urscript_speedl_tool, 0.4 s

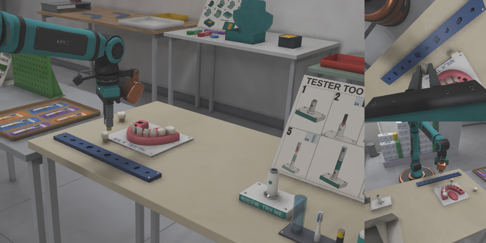R -212 494 1333, 0 100 0, -38 0 92, 16. Camera 1404, 1 34 94, 100 -2 0

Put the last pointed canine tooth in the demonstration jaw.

speedl(in_tool([-0.076, 0.069, 0.000, 0.01, 0.01, -0.68]), a=5)
rq_move(226)
